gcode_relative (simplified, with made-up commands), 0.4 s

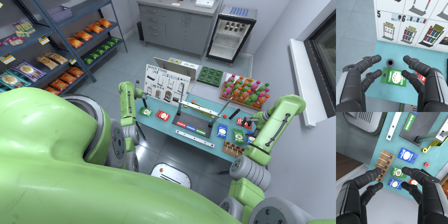R 509 -302 303, 0 0 -100, 90 44 0, 42, tips 19 -29 146, 18 29 147, -18 28 146, -18 -29 146. L 552 462 190, 51 7 -86, 15 -99 1, 45, tips 18 31 147, 18 -30 146, -18 -30 147, -18 30 147. Base. Camera 96 28 912, 47 21 -86, 40 -92 0

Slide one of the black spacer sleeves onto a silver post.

T1 G91 G1 X0.0 Y0.0 Z0.0 A0.0 B0.0 C0.0 S41.5
T2 G91 G1 X2.2 Y5.2 Z-1.6 A-0.1 B-0.5 C0.8 S45.3
